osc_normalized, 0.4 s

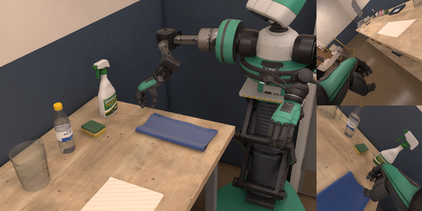R 385 -450 101, -1 0 -100, 23 -97 0, 28, tips 15 25 124, 21 68 125, 4 69 125, -13 69 122, -28 71 109. L 521 113 159, 14 -2 -99, -98 17 -14, 28, tips 14 -25 124, 21 -68 126, 4 -68 126, -12 -69 121, -27 -71 109. Camera 1518 254 859, -75 -43 -50, -47 88 -6

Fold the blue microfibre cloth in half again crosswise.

[-0.002, 0.047, -0.301, -0.001, 0.000, -0.051, 0.41, 0.000, 0.000, 0.000, 0.000, 0.000, 0.000, 0.000, 0.000, 0.000, 0.000, 0.000, 0.000, 0.000, 0.000, 0.000, 0.000, 0.000, 0.000, 0.000, 0.000, 0.000, 0.41, 0.000, 0.000, 0.000, 0.000, 0.000, 0.000, 0.000, 0.000, 0.000, 0.000, 0.000, 0.000, 0.000, 0.000, 0.000]
